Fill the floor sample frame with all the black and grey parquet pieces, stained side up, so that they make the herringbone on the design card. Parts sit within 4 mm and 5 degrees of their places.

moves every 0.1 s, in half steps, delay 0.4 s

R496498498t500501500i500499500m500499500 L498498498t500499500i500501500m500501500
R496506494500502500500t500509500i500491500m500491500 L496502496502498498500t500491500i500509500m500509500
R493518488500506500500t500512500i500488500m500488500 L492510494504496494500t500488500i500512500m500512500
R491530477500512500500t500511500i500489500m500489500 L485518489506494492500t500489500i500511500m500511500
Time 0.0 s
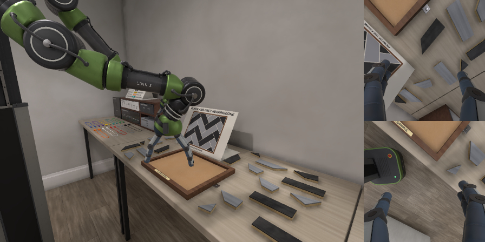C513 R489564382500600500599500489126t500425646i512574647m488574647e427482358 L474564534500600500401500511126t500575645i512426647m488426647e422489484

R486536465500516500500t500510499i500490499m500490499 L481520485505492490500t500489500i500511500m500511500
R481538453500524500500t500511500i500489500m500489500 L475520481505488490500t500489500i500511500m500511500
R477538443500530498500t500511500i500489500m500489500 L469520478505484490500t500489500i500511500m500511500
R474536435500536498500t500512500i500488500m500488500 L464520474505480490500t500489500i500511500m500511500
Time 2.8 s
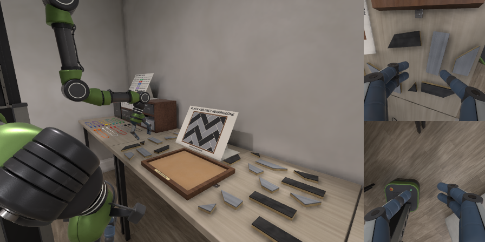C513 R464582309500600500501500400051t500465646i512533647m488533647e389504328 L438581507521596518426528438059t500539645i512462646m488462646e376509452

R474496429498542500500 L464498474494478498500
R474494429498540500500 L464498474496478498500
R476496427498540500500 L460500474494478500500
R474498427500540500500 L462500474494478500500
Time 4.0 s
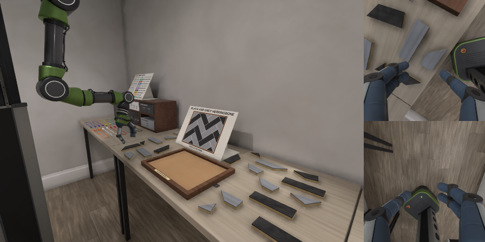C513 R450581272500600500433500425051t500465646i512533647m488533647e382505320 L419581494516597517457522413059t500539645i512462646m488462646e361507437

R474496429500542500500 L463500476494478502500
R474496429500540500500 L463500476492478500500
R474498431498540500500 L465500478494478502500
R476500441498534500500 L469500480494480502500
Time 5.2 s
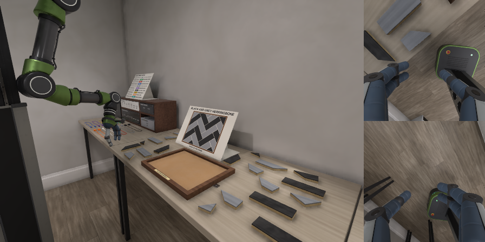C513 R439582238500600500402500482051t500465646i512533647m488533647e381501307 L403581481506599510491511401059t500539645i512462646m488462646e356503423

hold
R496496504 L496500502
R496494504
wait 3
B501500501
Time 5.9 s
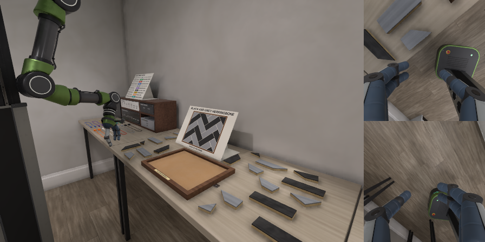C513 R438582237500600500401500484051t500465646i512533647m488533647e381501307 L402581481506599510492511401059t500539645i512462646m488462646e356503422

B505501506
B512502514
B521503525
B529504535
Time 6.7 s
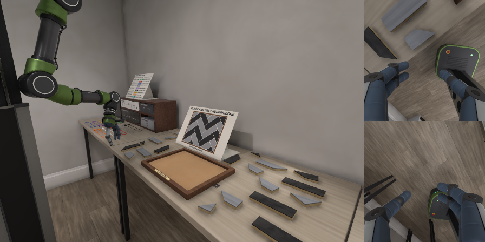C513 R452581242500600501402501479051t500465646i512533647m488533647e389501309 L403581484506599511497511401059t500539645i512462646m488462646e360503423

B557511569
B560512572
B561512573
B561511574
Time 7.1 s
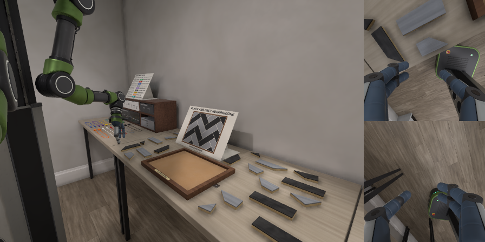C513 R495581262500600501407500464051t500465646i512533647m488533647e420501317 L409581493504599512513511401059t500539645i512462646m488462646e374503426

B561511573
B559511570
L496500500 B555510566
B550509561
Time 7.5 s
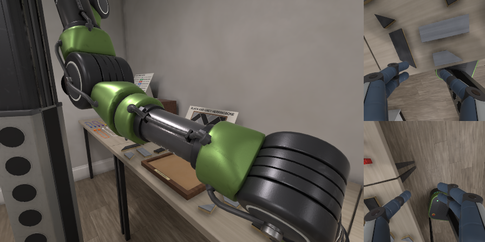C513 R546581300500600500416500445051t500465646i512533647m488533647e460501337 L413581507501599512533511406059t500539645i512462646m488462646e393503434

B545508554
B539507547
B532505538
B524503529
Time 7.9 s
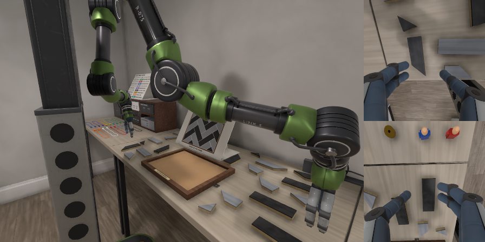C513 R587582345500600500429499429051t500465646i512533647m488533647e495501365 L414581521499599512551511415059t500539645i512462646m488462646e410503445

B515502519
B507501509
hold
hold
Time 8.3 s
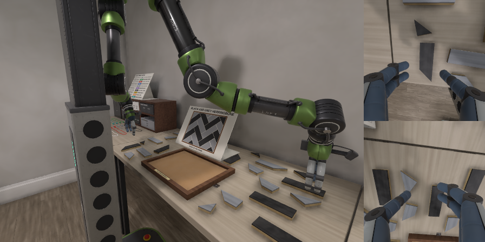C513 R607581378500600499439499421051t500465646i512533647m488533647e516501388 L413581530497599512562511422059t500539645i512462646m488462646e420503455

hold
hold
hold
R500502502 L500504502
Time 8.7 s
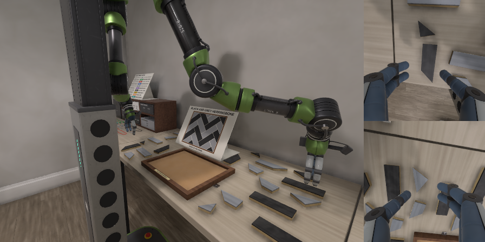C513 R610581384500600500441500419051t500465646i512533647m488533647e520501393 L413581531497599512564511424059t500539645i512462646m488462646e423503457

R498512500e500514500 L498514500e500514500
R496528498e498532500 L496530498e500530500
R496538498e498546500 L496542498e500544500
R496538500e498544500 L496540500e500544500
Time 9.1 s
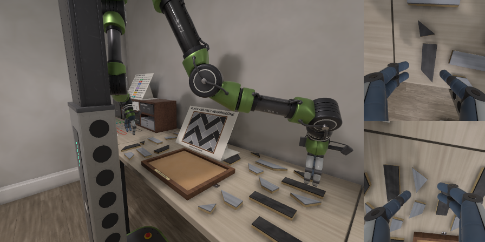C513 R610581384500600500441500419051t500465646i512533647m488533647e520501393 L413581531497599512564511424059t500539645i512462646m488462646e422503457

R498526500e500530500 L498528500e500530500
hold
hold
hold
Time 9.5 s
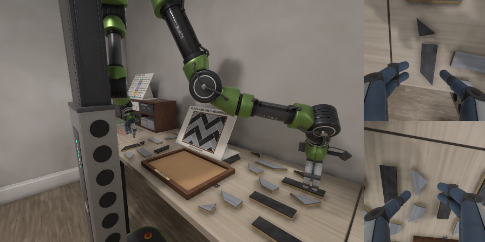C513 R610587384500600500441500419051t500465646i512533647m488533647e520505393 L413587531497599512564511424059t500539645i512462646m488462646e422507457

R498500502498500500500
R500504504498500502500
R503512510496498502500
R503518512496498502500
R501526514
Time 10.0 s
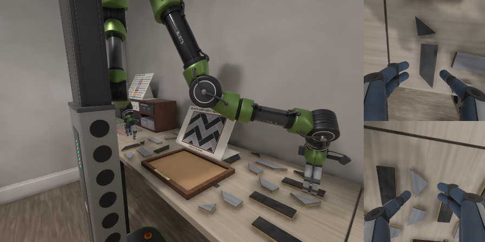C513 R610589384500600500441500419051t500465646i512533647m488533647e520509393 L413589531497599512564511424059t500539645i512462646m488462646e422511457

R501530514
R499534512500498500500
R501536510
R500536508
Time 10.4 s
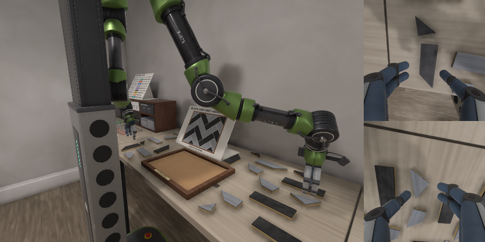C513 R611591385499600498441498419051t500465646i512533647m488533647e522508394 L413589531497599512564511424059t500539645i512462646m488462646e422511457

R500534506
R500530504
R500526502
R498518500
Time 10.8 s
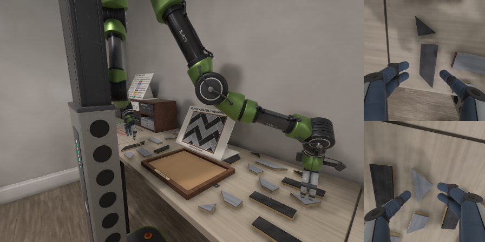C513 R612598387498600497442497418051t500465646i512533647m488533647e525507394 L413589531497599512564511424059t500539645i512462646m488462646e422511457

R496512500
hold
hold
hold
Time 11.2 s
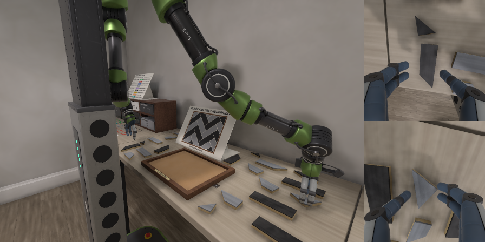C513 R612604388498600497442497418051t500465646i512533647m488533647e530504393 L413589531497599512564511424059t500539645i512462646m488462646e422511457

Rt500504500i500495500m500495500
Rt500505500
Rt500505500i500494500m500495500
Rt500505500i500494500m500494500
Rt500505500i500494500m500494500
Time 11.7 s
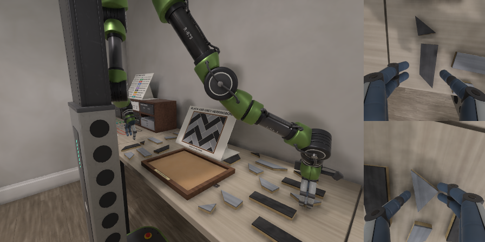C513 R612606388498600497442497418051t500465646i512533647m488533647e531503393 L413589531497599512564511424059t500539645i512462646m488462646e422511457

Rt500505500i500494500m500494500
Rt500501500i500499500m500499500
Rt500504499i500497499m500497499
Rt500507498i500495498m500495498
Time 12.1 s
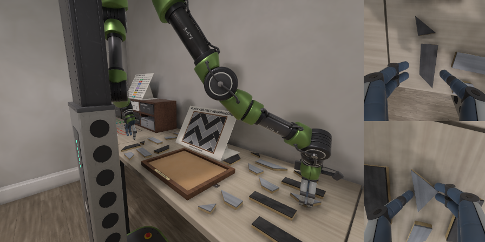C513 R612606388498600497442497418042t500470646i512528647m488529647e531503393 L413589531497599512564511424059t500539645i512462646m488462646e422511457

Rt500510497i500493498m500493498
hold
Ri500493498m500493498
Ri500492498
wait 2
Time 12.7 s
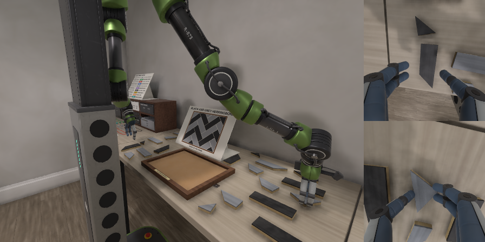C513 R612606388498600497442497418034t500473645i512524647m488524647e532503393 L413589531497599512564511424059t500539645i512462646m488462646e422511457

R498490500
R498480500
R496468500
R496460500
R496462500
R496470502
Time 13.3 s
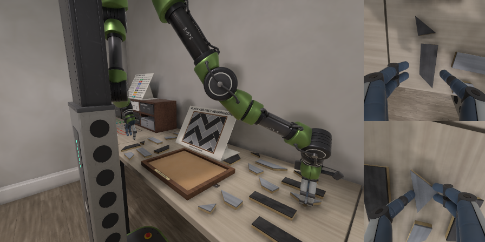C513 R612605388498600497442497418034t500473645i512524647m488524647e531503393 L413589531497599512564511424059t500539645i512462646m488462646e422511457

R498482500
hold
R498496500
hold
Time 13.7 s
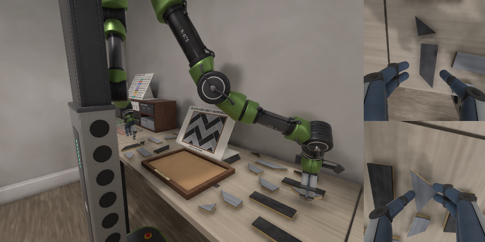C513 R612599388498600497442497418034t500473645i512524647m488524647e526506394 L413589531497599512564511424059t500539645i512462646m488462646e422511457

hold
R492494502500496500500
R488492507500492500500
R483490515500484500500
R477490523500478498500
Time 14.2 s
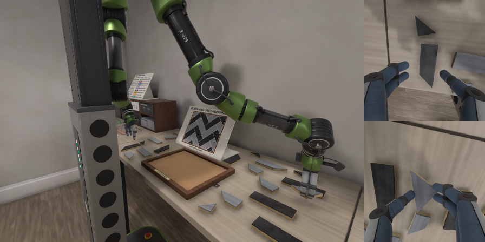C513 R612598388498600497442497418034t500473645i512524647m488524647e525507394 L413589531497599512564511424059t500539645i512462646m488462646e422511457

R468492534500470500500
R460494540500464500500
R455496545500460500500
R451498545500458500500
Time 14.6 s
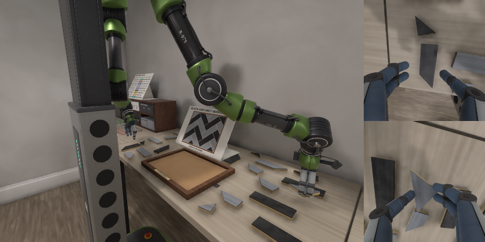C513 R610597389498600497446497416034t500473645i512524647m488524647e524507395 L413589531497599512564511424059t500539645i512462646m488462646e422511457

R449498545500456500500
R451498545500456500500
R451498545502456500500
R453498545502456502500
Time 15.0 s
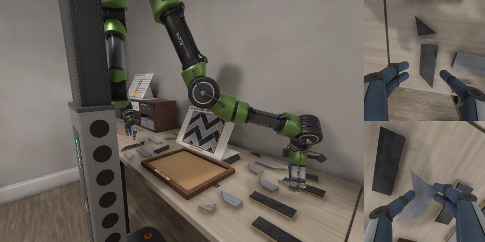C513 R603596397499600497468497405034t500473645i512524647m488524647e519510397 L413589531497599512564511424059t500539645i512462646m488462646e422511457

R451498547500454502500
R453500547500454500500
R451500549500456500500
R451498547500456500500
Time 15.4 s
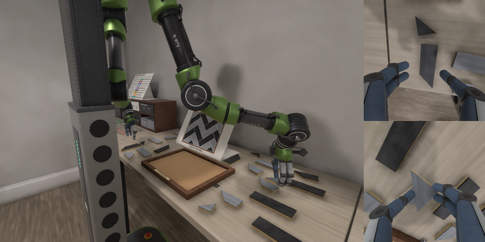C513 R595596405501600497494497400034t500473645i512524647m488524647e513512400 L413589531497599512564511424059t500539645i512462646m488462646e422511457

R451496545500456502500
R451498545500456502500
R451498545500456502500
R449498547500456500500
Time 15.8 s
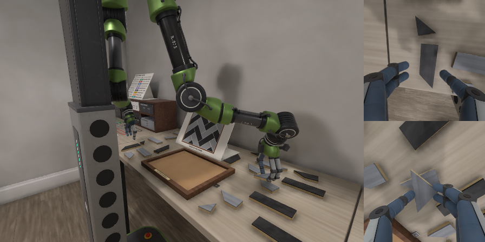C513 R587596414501600497522496403034t500473645i512524647m488524647e508514403 L413589531497599512564511424059t500539645i512462646m488462646e422511457

R449498549502454500500
R449500547502454500500
R451500545500456502500
R453500545500456500500
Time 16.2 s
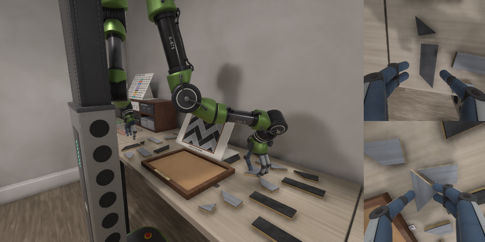C513 R578596422502600497548496412034t500473645i512524647m488524647e504515405 L413589531497599512564511424059t500539645i512462646m488462646e422511457

R453500545500456500500
R453500545500456500500
R455498545500456502500
R453498545500456502500
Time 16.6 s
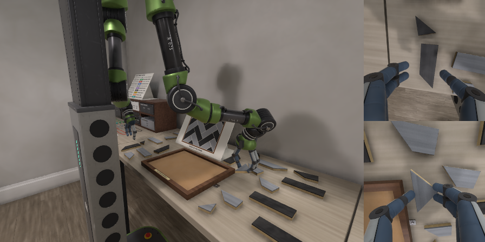C513 R570596430503600497570496429034t500473645i512524647m488524647e499516406 L413589531497599512564511424059t500539645i512462646m488462646e422511457

R451500545500454500500
R451500547502454500500
R453498547502456500500
R453496547502456500500
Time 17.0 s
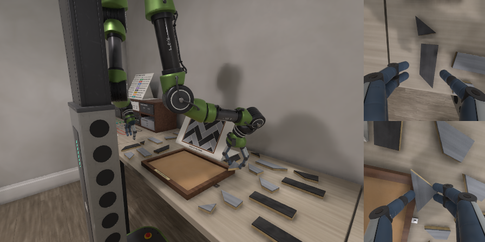C513 R562596439503600498587496451034t500473645i512524647m488524647e496516408 L413589531497599512564511424059t500539645i512462646m488462646e422511457

R453498545502456498500
R451500545502456496500
R451500545504456494500
R451498547506454492500
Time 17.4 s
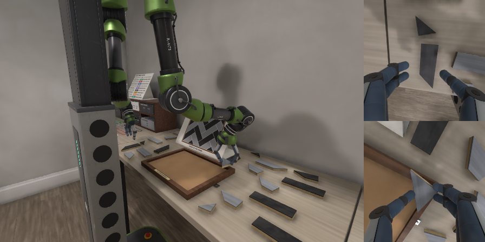C513 R553596447504600499597496477034t500473645i512524647m488524647e493517408 L413589531497599512564511424059t500539645i512462646m488462646e422511457

R451498547506454494500
R449498547506456494500
R451500545504456496500
R451500545504456496500
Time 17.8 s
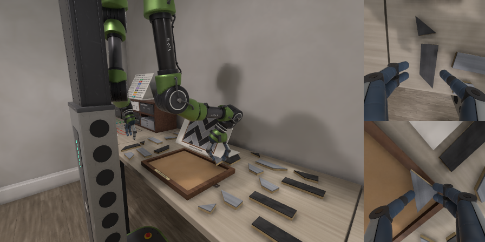C513 R545596456507600502600493504034t500473645i512524647m488524647e490517409 L413589531497599512564511424059t500539645i512462646m488462646e422511457

R453498545502456496500
R453498545502456498500
R455498545502456498500
R455498545504456496500
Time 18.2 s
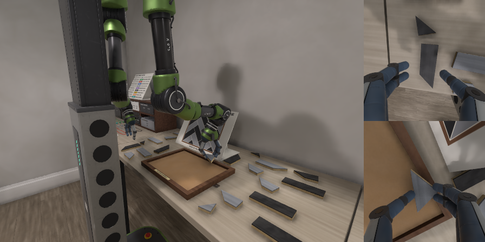C513 R536596464509599507594489531034t500473645i512524647m488524646e488517408 L413589531497599512564511424059t500539645i512462646m488462646e422511457

R455500545504456496500
R453500545504454496500
R451500547502454496500
R451500547502456496500
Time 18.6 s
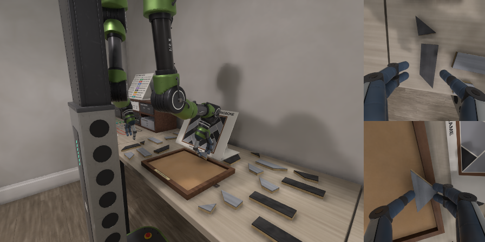C513 R528596473509599510582487555034t500474645i512524647m488524646e488517409 L413589531497599512564511424059t500539645i512462646m488462646e422511457

R453500547498456498500
R455500545496456500500
R455500545496456500500
R452500543496456500500
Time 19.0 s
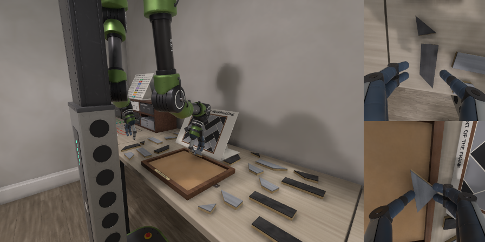C513 R521596480509599514566484574034t500474645i512524647m488524646e488517412 L413589531497599512564511424059t500539645i512462646m488462646e422511457

R452502543496456500500
R456504543492460500500
R462508538490464501500
R470510532488472501500
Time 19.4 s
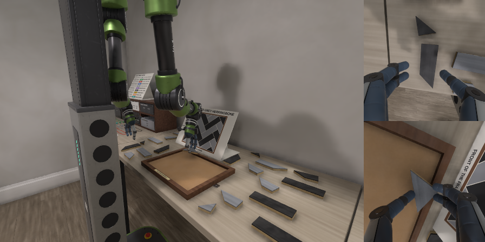C513 R512596489505599514540485590034t500474645i512524647m488524646e489516418 L413589531497599512564511424059t500539645i512462646m488462646e422511457

R477510523488478503500
R485506517488486503500
R492502508490492503500
hold
